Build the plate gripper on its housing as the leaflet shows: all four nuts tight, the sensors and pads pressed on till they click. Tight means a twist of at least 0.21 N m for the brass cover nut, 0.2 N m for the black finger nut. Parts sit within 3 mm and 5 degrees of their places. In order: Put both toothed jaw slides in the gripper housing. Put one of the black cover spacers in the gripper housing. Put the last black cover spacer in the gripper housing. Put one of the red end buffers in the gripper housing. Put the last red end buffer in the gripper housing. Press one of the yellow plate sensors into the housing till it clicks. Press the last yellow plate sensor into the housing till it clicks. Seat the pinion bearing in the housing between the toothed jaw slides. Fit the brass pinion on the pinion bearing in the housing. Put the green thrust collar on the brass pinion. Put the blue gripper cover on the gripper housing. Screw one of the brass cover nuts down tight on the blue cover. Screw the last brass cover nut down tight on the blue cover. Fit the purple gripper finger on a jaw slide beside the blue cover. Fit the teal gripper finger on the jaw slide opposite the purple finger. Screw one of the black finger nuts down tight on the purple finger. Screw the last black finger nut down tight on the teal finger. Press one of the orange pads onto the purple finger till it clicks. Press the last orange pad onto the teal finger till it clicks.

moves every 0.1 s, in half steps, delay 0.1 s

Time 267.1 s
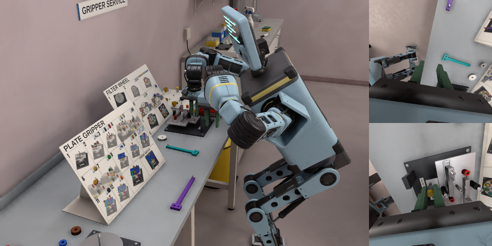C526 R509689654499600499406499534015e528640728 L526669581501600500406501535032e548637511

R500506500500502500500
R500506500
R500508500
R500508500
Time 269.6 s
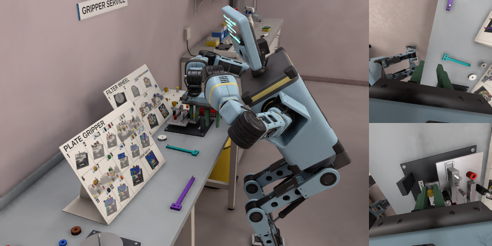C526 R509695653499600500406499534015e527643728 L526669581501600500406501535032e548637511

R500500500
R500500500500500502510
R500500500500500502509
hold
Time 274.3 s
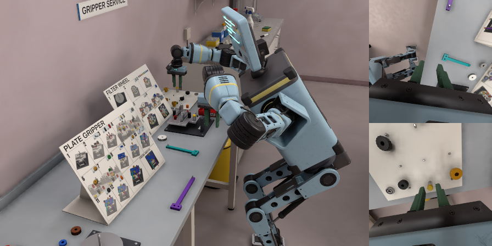C526 R487698774499600500406499535027e564654776 L526669581501600500406501535032e548638511

R500530500
R500518500
R500508500
hold
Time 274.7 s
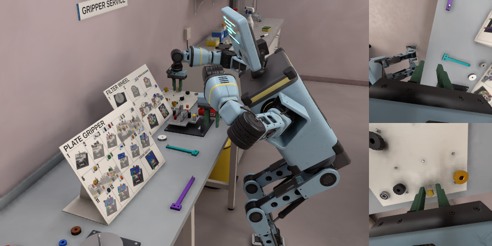C526 R487704774499600500406499535027e564656776 L526669581501600500406501535032e548638511

hold
R500500500500500500473
hold
hold
hold
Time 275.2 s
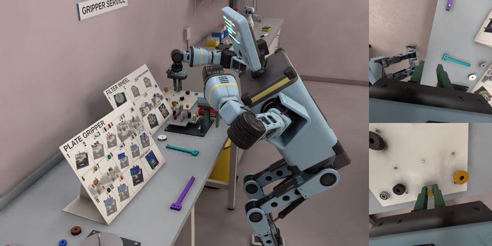C526 R487704774499600500406499535015e564656776 L526669581501600500406501535032e548638511

R500492500
R500478500
R500458500
R500438500
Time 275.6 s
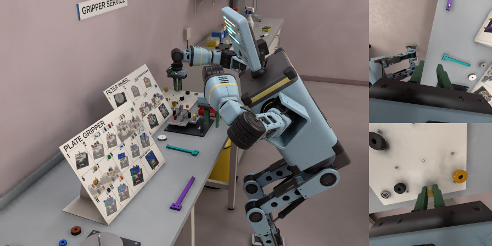C526 R487702774499600500406499535015e564656776 L526669581501600500406501535032e548638511

R504426486e493468493
R508420465e497466494
R515430439e498472496
R520456416e498480496
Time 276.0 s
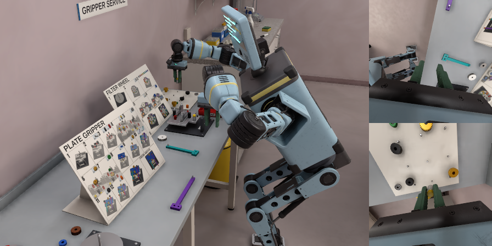C526 R488686771499600500406499535015e563650775 L526668581501600500406501535032e548637511

R524476402
R526486396
R525486394
R525492394
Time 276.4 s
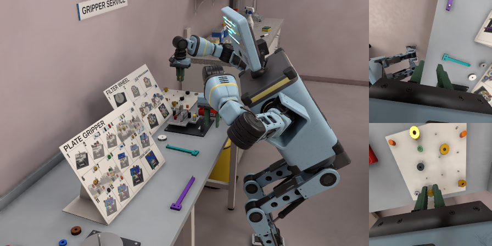C526 R493679750499600501406498535015e563647774 L526668581501600500406501535032e548638511

R525494394e478486483
R527494392
R527492394
R525494394
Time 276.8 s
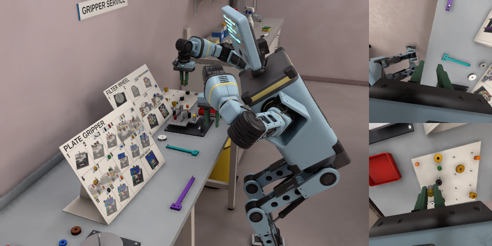C526 R499677727499600501406499535015e558644771 L526668581501600500406501535032e548637511

R525492394e464480465
R525492394e461478459
R526490396e457480453
R527492394e456480446
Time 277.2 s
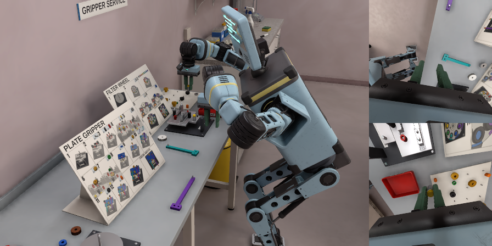C526 R504675704499600501406499535015e550640763 L526669581501600500406501535032e548637511

R525494394e457478440
R524496396e457478434
R524506400e460484433
R524526404e463494437
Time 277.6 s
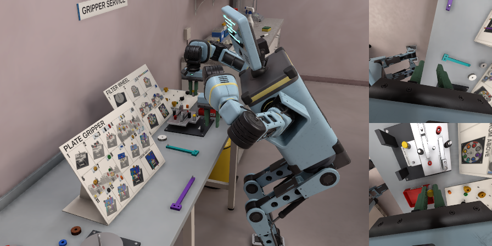C526 R510674681499600501406499535015e540636749 L526669581501600500406501535032e548637511

R519546428
R510560463498498500500
R503558490
R500540500
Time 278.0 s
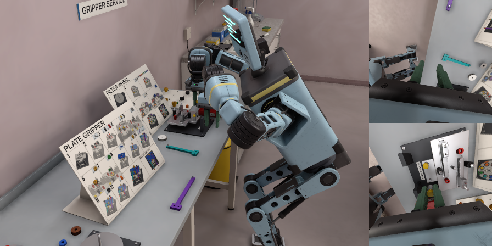C526 R513683665499600501406499534015e533637739 L526669581501600500406501535032e548637511

R500522500
hold
hold
hold
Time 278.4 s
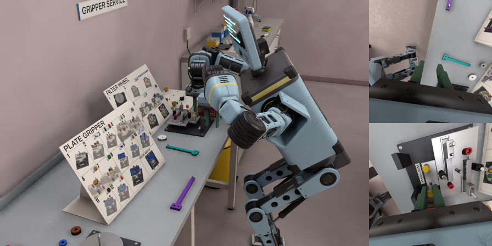C526 R514689665499600500406499534015e532641739 L526669581501600500406501535032e548637511

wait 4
R498502500
R498504500
R498506500500502500500
R498508498
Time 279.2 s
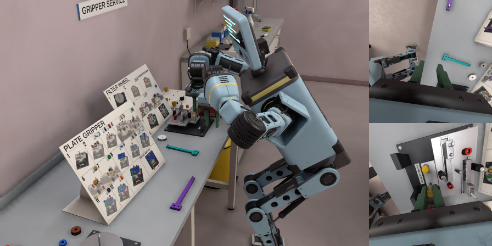C526 R513690665499600500406499534015e532641739 L526669581501600500406501535032e548637511

R500508498
R500508500
R500506500
R500506500
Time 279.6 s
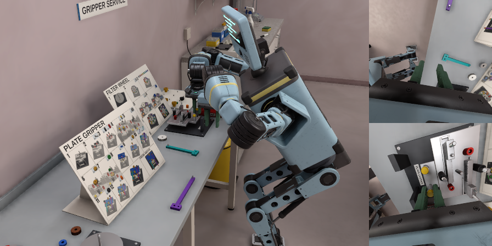C526 R513692665499600500406499535015e532642739 L526669581501600500406501535032e548637511

R500508500
R500508500
R500508500
R500510500
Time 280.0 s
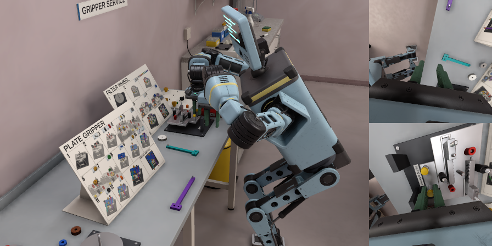C526 R513693665499600500406499535015e532643739 L526669581501600500406501535032e548637511

R500508500
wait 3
R500504500
R500508500
R500510500
R500514500
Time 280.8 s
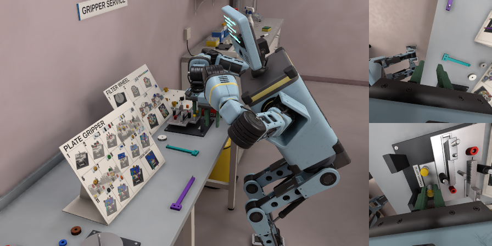C526 R513695665499600500406499535015e532644739 L526668581501600500406501535032e548637511

R500518500
R500520500
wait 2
R500510502
R500502502500500500500
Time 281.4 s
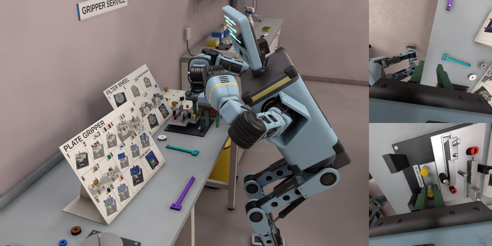C526 R513695665499600500406499535015e531644739 L526669581501600500406501535032e548637511

Re502490498
R500500500500500500510
R500500500500500500509
hold
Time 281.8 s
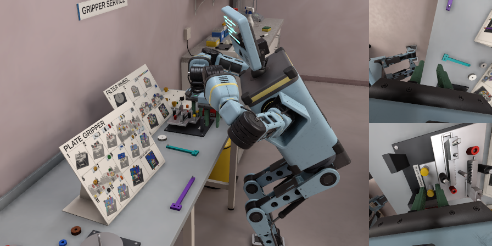C526 R513695665499600500406499535025e532643739 L526669581501600500406501535032e548637511

hold
R500498500
R500486500
R500468500
R500448502
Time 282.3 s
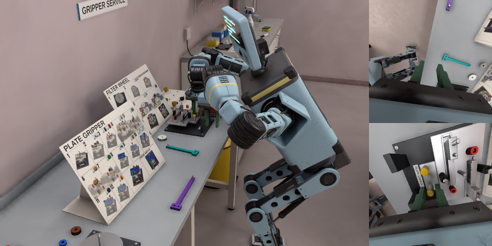C526 R513694665499600500406499535024e532642740 L526669581501600500406501535032e548637511

R499436506500502500500
R500432532500506500500
R501438563500512500500
R502460587500518500500e545486564
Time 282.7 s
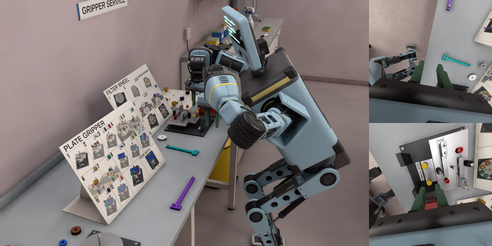C526 R513681668499600499407499537024e535637741 L526669581501600500406501535032e548637511

R502484599502522500503e552500575
R502498603502526500500e555510575
R502502605500528498500e561516576
R504504605500528498500
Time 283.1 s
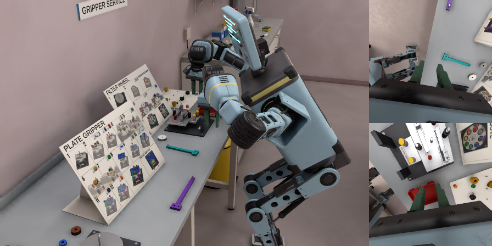C526 R514675688498600500414499552027e546636757 L526669581501600500406501535032e548637511

R504506605500528500500
R502504605502530500500
R502504603502530498503
R502504603500530500500e563518542
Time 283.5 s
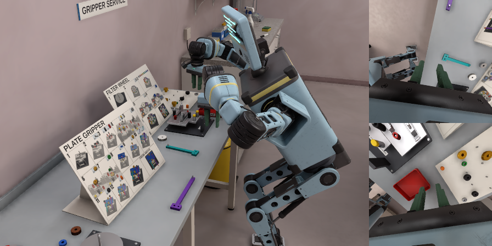C526 R514676712499600500428499569027e560641771 L526669581501600500406501535032e548637511

R504504605500530500500e566516538
R504504605500528500500e561516531
R502504603502526500503
R502508603502522500500
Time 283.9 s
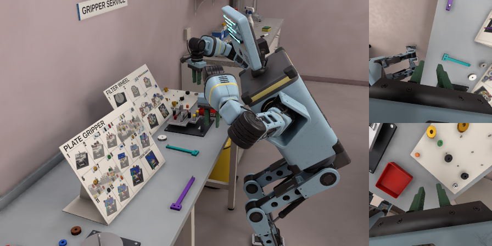C526 R515677735499600499445500584030e574646780 L526669581501600500406501535032e548637511

R502516601500520500500
R503536591500514500500
R503554575
R501564544
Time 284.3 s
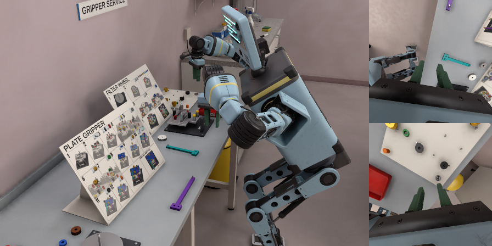C526 R516681757499600499458500591033e584651784 L526669581501600500406501535032e548637511

R500562514502500500503
R500546500
R500528500
R500514500
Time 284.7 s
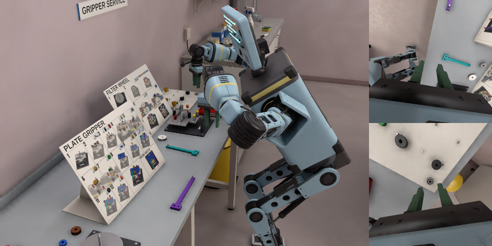C526 R516694762499600500459500591036e588655785 L526669581501600500406501535032e548637511

hold
hold
hold
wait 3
R498512498
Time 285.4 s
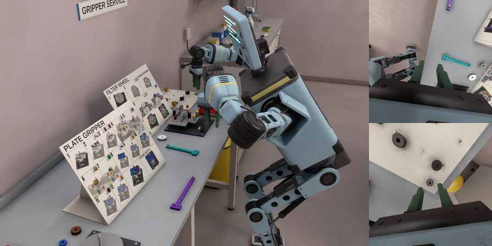C526 R516696762499600500459500591036e588655785 L526669581501600500406501535032e548637511

R498526498
R498536498
R500540500
R500532500
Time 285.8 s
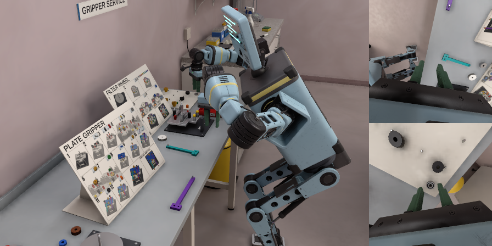C526 R516701762499600500459500591036e589656785 L526669581501600500406501535032e548637511

R500520500
hold
hold
R500500500500500500464
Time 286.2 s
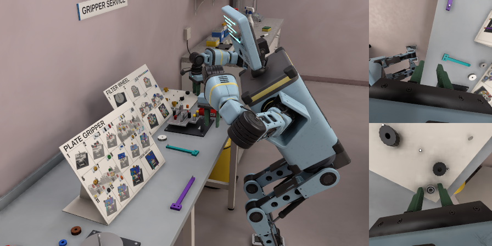C526 R516705762499600500459500591036e589658785 L526669581501600500406501535032e548637511

hold
hold
hold
R500498500
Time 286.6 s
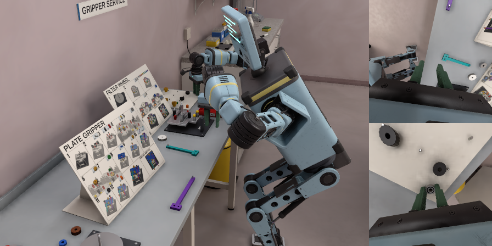C526 R516705762499600500459500591022e589658785 L526669581501600500406501535032e548637511

R500484500e500488500 Le500500500
R500466500
R500444500
R500428498
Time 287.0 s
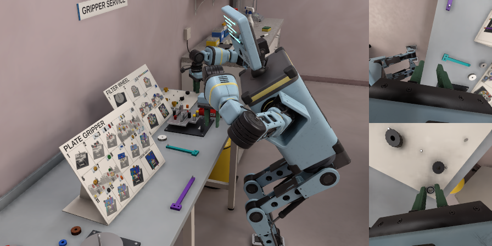C526 R516700762499600500459500591022e589656785 L526669581501600500406501535032e548637511

R497410492500504500500
R493406477500508500500
R487424444500514498500
R480450415500520498500e446468479
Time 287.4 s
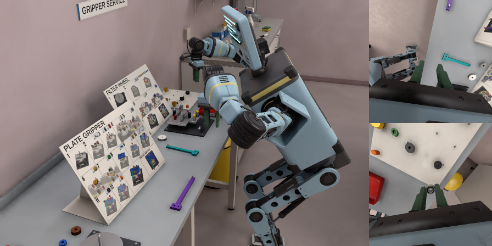C526 R515681758499600500463500593022e585651784 L526669581501600500406501535032e548637511

R476472398500524500500e443468475
R476484394498526500500e439472471
R477490392498528500500e438474466
R477492392498530500500e434474460
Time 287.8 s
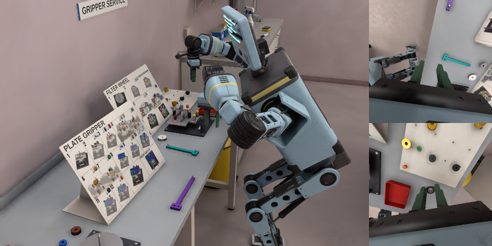C526 R510675736500600500481500598022e572645778 L526668581501600500406501535032e548637511

R477492392500532500500e433474454
R475492392500532500500e434474448
R475492392498530500500e436472442
R477492392498530502500
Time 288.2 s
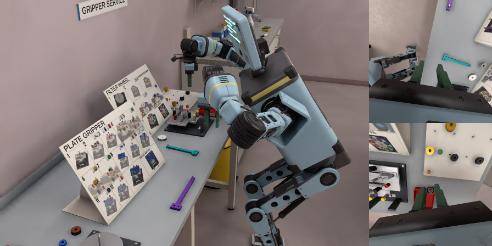C526 R504673712500600500505500600022e557639768 L526669581501600500406501535032e548637511

R477492392500530502500
R477492392500528500500
R475494392498524500500e449474419
R476498394498520502500
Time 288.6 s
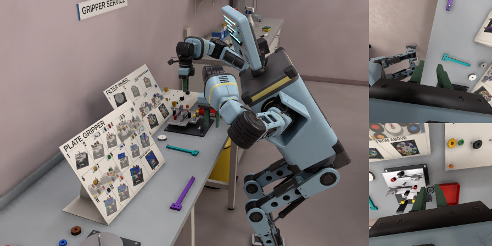C526 R499672688500600500526500597022e543633752 L526669581501600500406501535032e548637511

R478514399500514502500
R481534409500508500500
R487554442
R495564475
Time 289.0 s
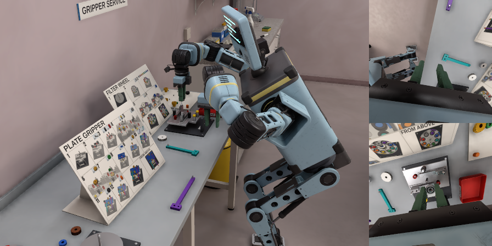C526 R494676667500600500535500594022e533632734 L526669581501600500406501535032e548637511

R499552494e496518503
R500530500
R500512502
hold
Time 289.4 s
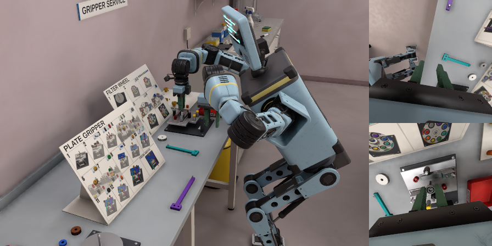C526 R494686666499600500535500594022e531636733 L526669581501600500406501535032e548637511

hold
R500500500
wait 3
R500502500
R500506500
R500510500
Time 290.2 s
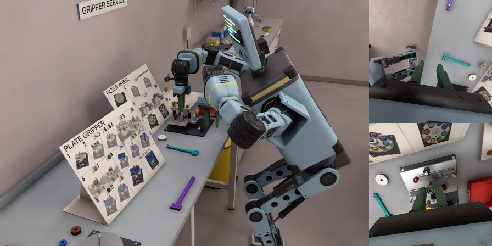C526 R494686666499600500535500594022e531636733 L526669581501600500406501535032e548637511

R500512500
R500512500
R500510500
R500510500
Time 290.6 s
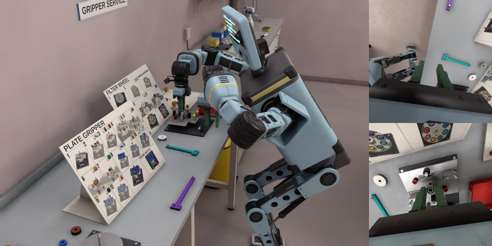C526 R494689666499600500535500594022e530637733 L526669581501600500406501535032e548637511

R500510500
R500510500
R500510500
R500510500
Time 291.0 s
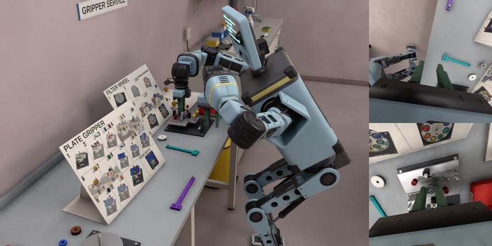C526 R494691666500600500535500594022e530639733 L526669581501600500406501535032e548637511

R500510500
R500510500
R500510500
R500510500
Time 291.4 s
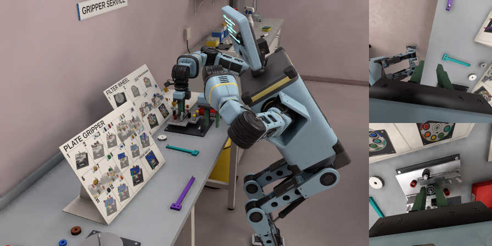C526 R494693666499600500535500594022e530640733 L526669581501600500406501535032e548637511

R500510500
R500510500
R500510500
R500510500
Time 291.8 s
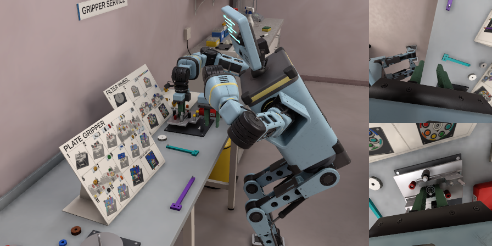C526 R494696666500600500535500594022e530641734 L526669581501600500406501535032e548637511

R500510500
R500500500
hold
hold
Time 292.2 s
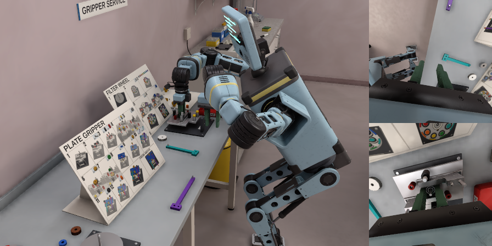C526 R494696666499600500535500594022e530641734 L526669581501600500406501535032e548637511

R500500500
hold
hold
R500500500500500500510
R500500500500500502508
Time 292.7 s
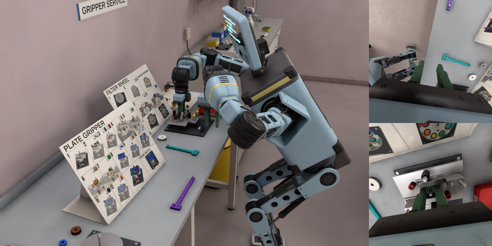C526 R494696666500600500535500594025e530641734 L526669581501600500406501535032e548637511

hold
R500490500
R500476500
R500456500
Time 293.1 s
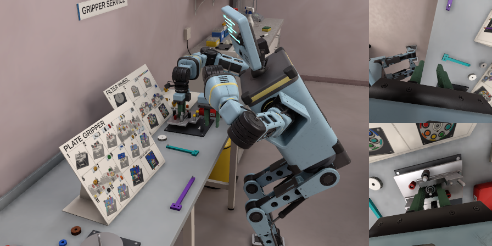C526 R494695666499600500535501594030e530641734 L526669581501600500406501535032e548637511

R500436500
R499422512
R498416530500498500500e519460512
R495434558e526470533
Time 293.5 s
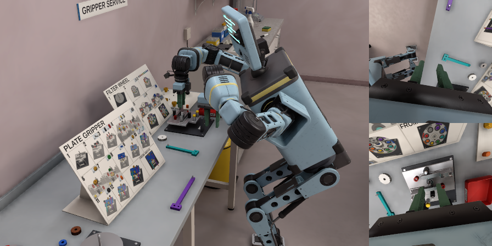C526 R493680667499600500535501594030e531636734 L526669581501600500406501535032e548637511

R494466586500496498503e532490556
R492496604500496498500
R489510607500496500500
R483518607500496500500
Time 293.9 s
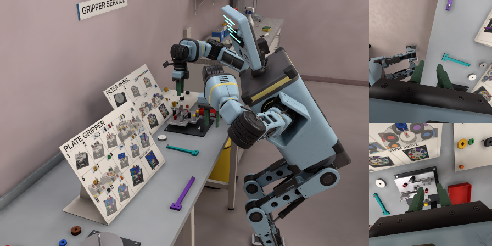C526 R492674687499600499532501595033e538633745 L526669581501600500406501535032e548637511

R478520604500496500504
R470522603502496500500e527518542
R464524600502496500500e521516531
R456524595500496500500e514518522
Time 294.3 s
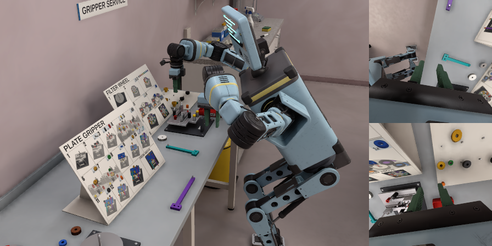C526 R486678710499600499529501596037e545638757 L526669581501600500406501535032e548637511

R453528593500496500503e505520513
R449530591e499520506
R449534587e494518499
R457540573
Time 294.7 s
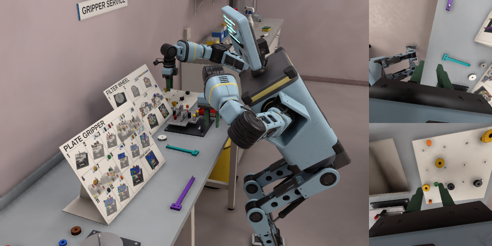C526 R476684730499600499527501596040e546643760 L526669581501600500406501535032e548637511

R467548555
R480544532
R493534511
R498518500
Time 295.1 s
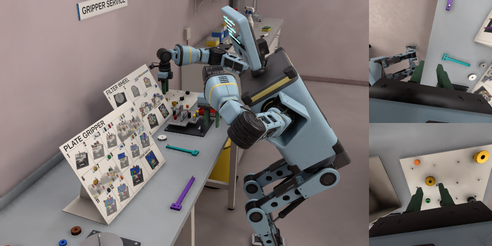C526 R470694741499600499527501596040e545647760 L526669581501600500406501535032e548637511

hold
R500500500
R500500500500498500500
hold
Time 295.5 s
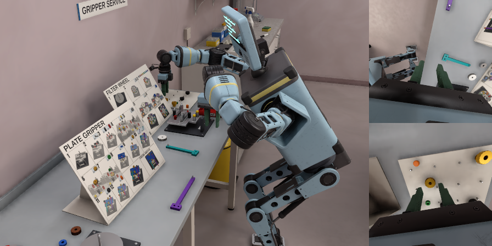C526 R470695741499600499527501596040e545649760 L526669581501600500406501535032e548637511

R500500500500500500500
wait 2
R498512500
R498526500502502500500
R498538498
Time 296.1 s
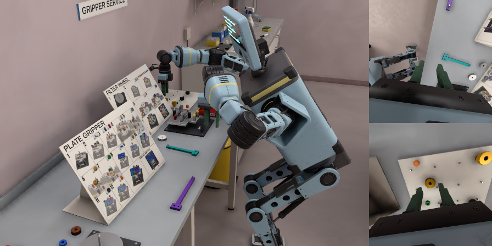C526 R470696741499600499526501596040e545649760 L526669581501600500406501535032e548637511

R498540500
R500532500
R500520500
R500508500
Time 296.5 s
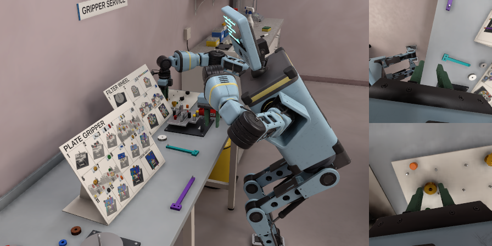C526 R469704741499600500527500596040e544653760 L526669581501600500406501535032e548637511

hold
R500500500500500500460
hold
hold
